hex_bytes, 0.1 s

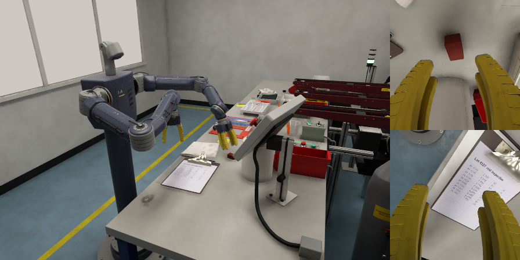R -138 621 1355, 0 100 0, 100 0 10, 76. L 198 726 1473, 28 91 -30, 73 0 68, 61. Camera 1661, -1 38 92, 100 3 0

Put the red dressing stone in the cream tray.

8008008008008008005168257FD8B67E48807937B6
